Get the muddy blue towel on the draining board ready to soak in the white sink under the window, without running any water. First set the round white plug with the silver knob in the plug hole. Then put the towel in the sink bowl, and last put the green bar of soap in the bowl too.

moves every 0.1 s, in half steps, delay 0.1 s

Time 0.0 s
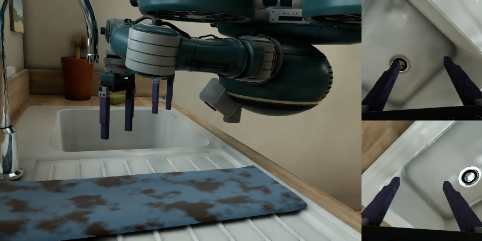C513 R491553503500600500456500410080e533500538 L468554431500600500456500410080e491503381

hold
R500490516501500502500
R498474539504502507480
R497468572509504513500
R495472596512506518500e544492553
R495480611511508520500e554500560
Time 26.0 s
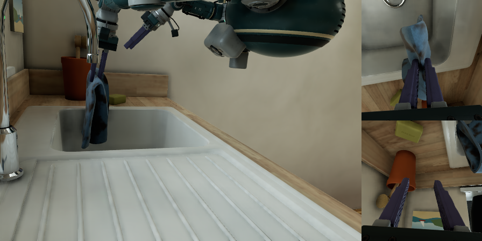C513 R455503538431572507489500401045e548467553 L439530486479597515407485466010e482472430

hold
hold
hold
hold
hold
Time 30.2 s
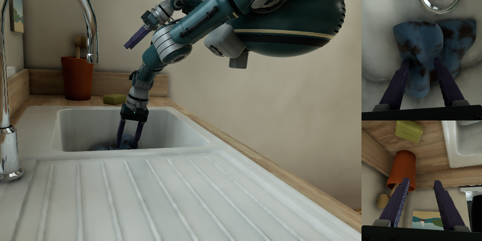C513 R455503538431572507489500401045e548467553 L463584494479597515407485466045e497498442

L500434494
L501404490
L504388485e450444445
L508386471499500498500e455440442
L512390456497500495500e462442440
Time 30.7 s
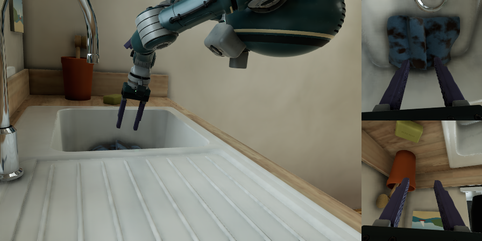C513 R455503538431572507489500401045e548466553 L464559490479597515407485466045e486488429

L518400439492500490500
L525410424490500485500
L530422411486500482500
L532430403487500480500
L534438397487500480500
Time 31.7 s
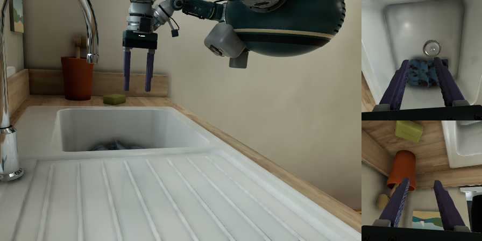C513 R455503538431572507489500401045e548467553 L478528445499600501406499467045e486470390

L535480385
L535486385
L535488385
L534488389
L530490403
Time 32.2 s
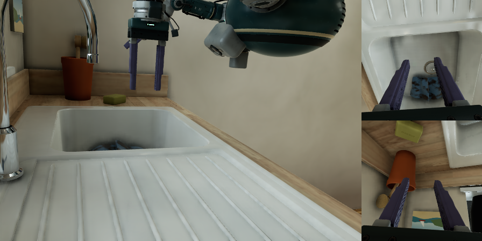C513 R455503538431572507489500401045e548466553 L486524417499600501406499467045e507464366

L525494424
L514496456
hold
hold
hold
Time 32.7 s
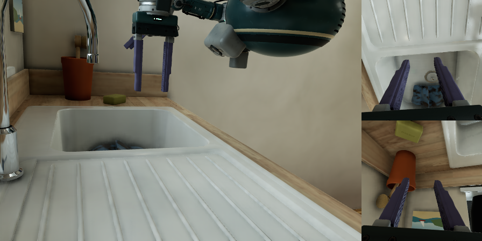C513 R455503538431572507489500401045e548466553 L489523407500600500405500467045e519462360

R500504500 L500504500e499512498
R500514500e500518500 L500516500e500522500
R500530500e500534500 L500530500e500534500
R500546500e500546500 L501544498e500544500
R500556500e502552501 L500556500e500550500
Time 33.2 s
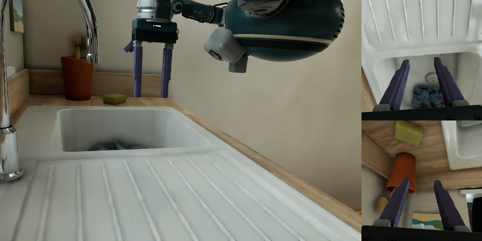C513 R455509538431572507489500401045e548472553 L489528407500600500405500467045e519468360

R500560500e502556501 L500562500e500550500
R500556500e502554501 L500558500e500550500
R500550500e502550501 L500550500e500550500
R500546500e500546500 L500546500e500548500
R500544500e500544500 L500542500e500544500
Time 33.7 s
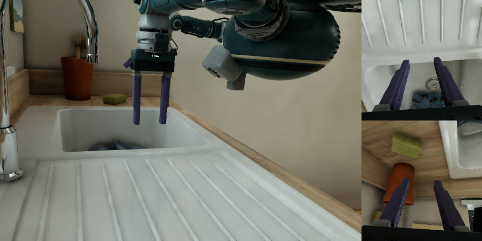C513 R455523538431572507489500401045e548485553 L489542407500600500406500467045e519480360

R500542500e500542500 L500540500e500542500
R500540500e500542500 L500540500e500542500
R500532500e500538500 L500532500e502542501
R500518500 L500518500e500530500
hold
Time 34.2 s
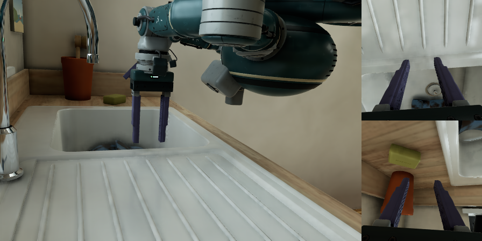C513 R455531538431572507489500401045e548495553 L489551407500600500406500467045e519490360

hold
hold
R500502500
hold
R493504504501502502460
R473512516502504509460
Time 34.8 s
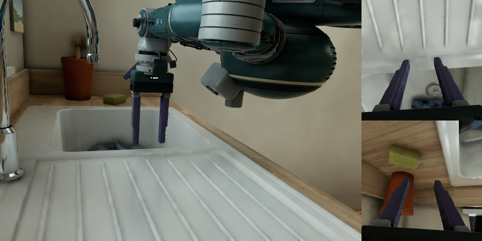C513 R455531538431572507489500401045e547495553 L489551407500600500406500467045e519490360

R453524529502506515460
R433532542503510519500
R425536548504512522460
R423536550504512522465
R428532545504510522500
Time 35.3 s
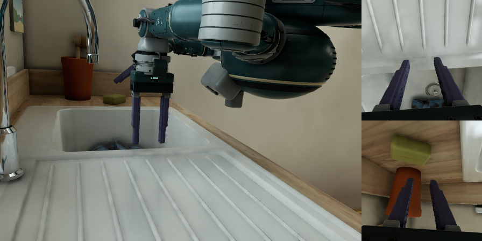C513 R441537547423562514482500402021e541501546 L489551407500600500406500467045e519490360

R440528538504508518500
R460520526503506513500
R479510515
hold
hold
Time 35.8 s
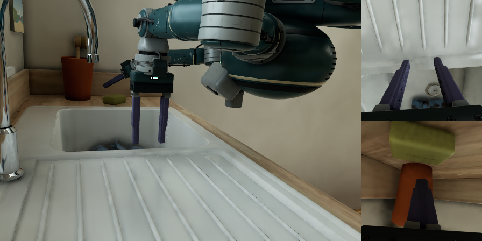C513 R430543554417553519477500403000e535504538 L489551407500600500405500467045e519490360

R500500500502500501500
hold
hold
R499516504
R501532504
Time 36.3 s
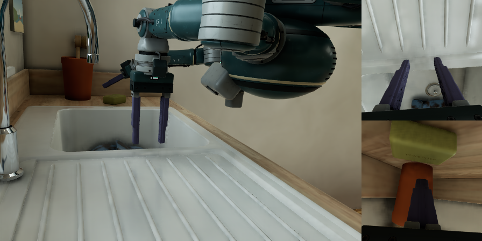C513 R430543554417553520477500403000e535505537 L489551407500600500406500467045e519490360

R501542504
R505538505
R524526504498498493500
R547514502496496484500
R565508503496496478500
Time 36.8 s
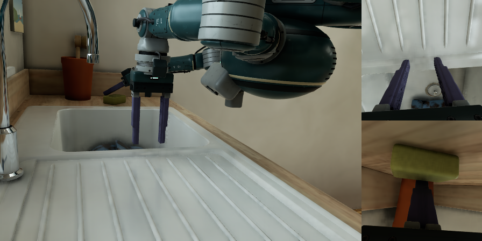C513 R433550555418555518478500402000e537507540 L489550407500600500405500467045e519490360

R572510501496494476500
R573510499496494476500
R573510499495494474500
R575510499495494472500
R575512499496492470500
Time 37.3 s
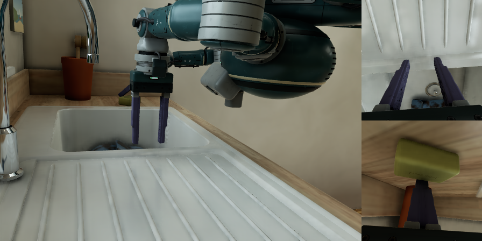C513 R449551555430570513482500402000e547503552 L489551407500600500406500467045e519490360

R575512499496492468500
R575512499497492466500
R569512498496494470500
R560510500497496474500
R535506499498498483500
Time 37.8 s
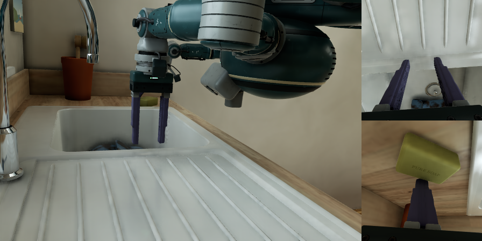C513 R466553554448585506488500401000e553499556 L489551407500600500406500467045e519490360

R515502500
hold
hold
R498468501
R498442501498504499540
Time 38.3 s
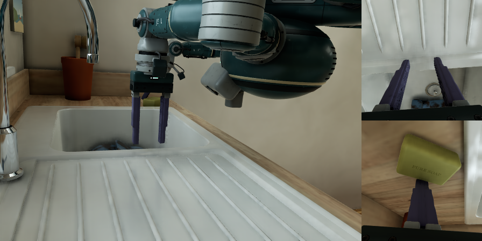C513 R469553554453588506489501401000e553498556 L489551407500600500406500467045e519490360

R500446500486524496540
R506476500476548489540
R511494499470562488540
R513498499468566487540
R515498498469568485540
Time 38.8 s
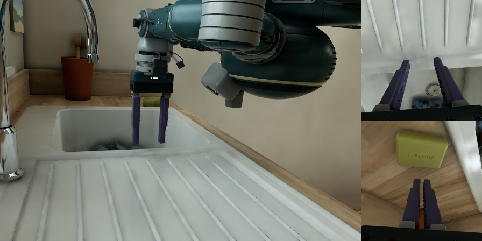C513 R471544554460592505457487410015e549494554 L489551407500600500406500467045e519490360

R515498498469568485540
R516498496469566485540
R516500496468566487540
R514500495470566488534
R514500493471568486500
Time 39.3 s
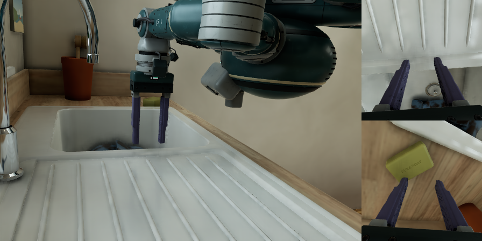C513 R474544554473596498415475454060e545493552 L489551407500600500406500467045e519490360

R514498493469566485500
R514498495468566487500
R514498495468566487500
R514498495471564486500
R512498495474556489500
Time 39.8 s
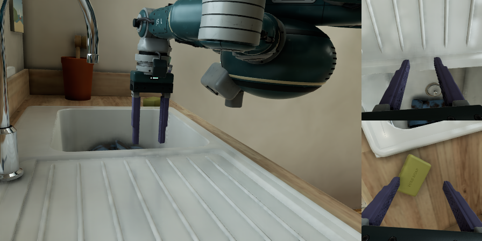C513 R478544552480597486403482514080e544493550 L489551407500600500406500467045e519490360

R509498496480546490500
R506500500487528494500
hold
hold
hold
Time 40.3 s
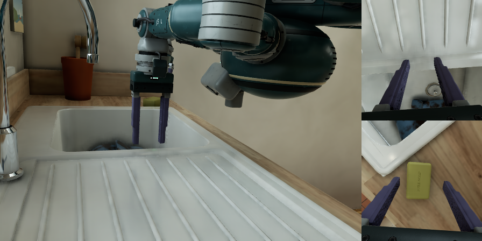C513 R479543552480596479410490542080e545493551 L489551407500600500406500467045e519490360

R501516498
R501530498
R503540497
R502540499500502500500
R502542499
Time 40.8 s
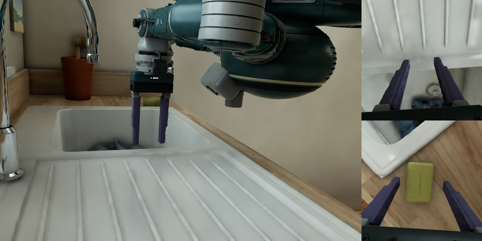C513 R479549551480596479409490541080e546497551 L489551407500600500406500467045e519490360

R502538499
R502526499
hold
hold
R500500500500500500460
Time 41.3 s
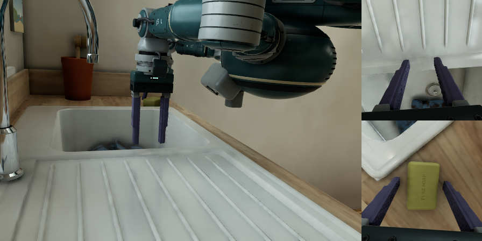C513 R480555551480596479410490542080e546499552 L489551407500600500406500467045e519490360

R500500500500500500460
R500500500500500500460
hold
R500500500500500500460
R500500500500500500460
R501500498500500500460
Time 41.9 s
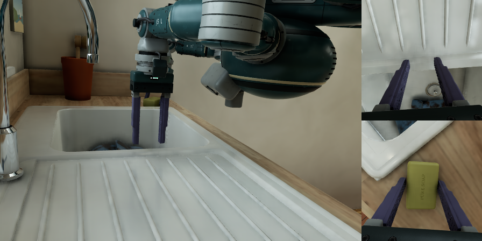C513 R480555551480596479410490542056e546499552 L489551407500600500406500467045e519490360

R500500500500500500490
R500500500500500500490
R500500500500500500490
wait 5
R500470492500496500500
R502442478500490500500
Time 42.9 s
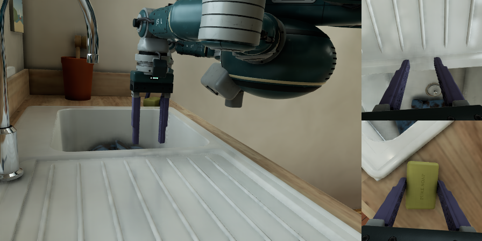C513 R480554550480596479410490541055e546499552 L489551407500600500406500467045e519490360

R501430451500484500500
R500440421501480498500
R500464399500476500500
R499486388500476500500
R500502384498476499500
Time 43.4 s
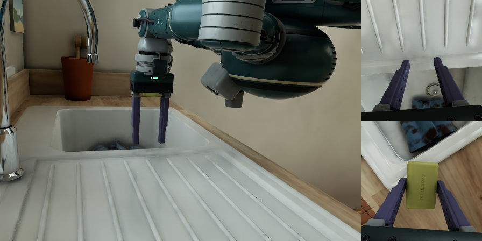C513 R480542534483596477404490527055e544494550 L489551407500600500406500467045e519490360

R501504382498476499500
R500504384498476499500
R500502384498478499500
R500504384500478500500
R500504384500476500500
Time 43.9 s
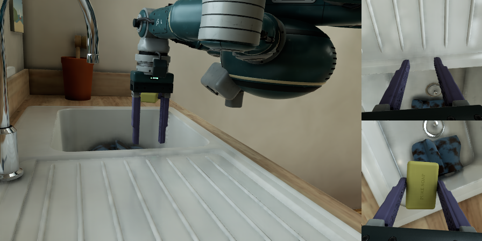C513 R480543505489596474401491508055e536495541 L489551407500600500406500467045e519490360

R502510385500474500500
R503520387498474501500
R508538394498478501500
R512554402498480499500
R516572415500482500500
